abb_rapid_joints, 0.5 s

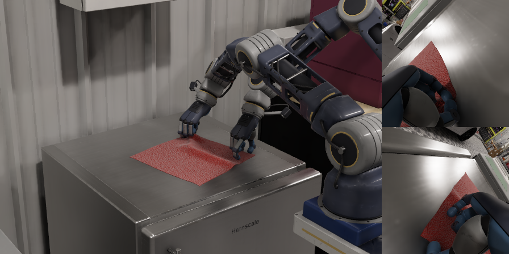R joints 16 54 43 103 10 34 -101, 623 92 -1, -1 4 -100, -28 96 4, 30, tips 13 10 91, 13 69 91, 6 37 63, -8 34 55. L joints 0 66 22 60 122 -82 -39, 821 143 -1, 9 6 -99, 25 -97 -4, 0, tips 15 -31 91, 16 -42 91, 6 -38 53, -9 -36 47. Torso joints 513. Camera -580 1171 745, 74 -55 -38, -59 -80 1
T_ROB_R: MoveAbsJ [15.6,53.7,43.0,103.2,10.3,34.2,-101.1], vmax, fine, tool0;
T_ROB_R: g_MoveTo 30.2;
T_ROB_R: Set_thumb [13.0,10.1,90.8];
T_ROB_R: Set_index [13.0,68.9,91.5];
T_ROB_R: Set_middle [5.6,37.0,62.5];
T_ROB_R: Set_ring [-8.3,33.8,55.5];
T_ROB_L: MoveAbsJ [0.1,65.8,22.0,59.6,122.1,-82.2,-39.0], vmax, fine, tool0;
T_ROB_L: g_MoveTo 0.0;
T_ROB_L: Set_thumb [14.7,-30.5,90.9];
T_ROB_L: Set_index [16.4,-41.6,91.3];
T_ROB_L: Set_middle [5.6,-38.0,52.6];
T_ROB_L: Set_ring [-8.7,-35.9,47.4];
Set_torso [512.8];

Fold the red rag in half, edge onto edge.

T_ROB_R: MoveAbsJ [15.8,54.2,43.0,103.2,10.2,34.2,-101.5], vmax, fine, tool0;
T_ROB_R: g_MoveTo 19.0;
T_ROB_R: Set_thumb [14.0,16.5,90.8];
T_ROB_R: Set_index [14.0,58.6,91.6];
T_ROB_R: Set_middle [5.6,36.6,61.8];
T_ROB_R: Set_ring [-8.3,33.8,55.4];
T_ROB_L: Set_thumb [17.7,-50.9,76.6];
T_ROB_L: Set_index [20.2,-23.8,76.2];
T_ROB_L: Set_middle [5.7,-38.0,52.5];
T_ROB_L: Set_ring [-8.7,-35.9,47.3];
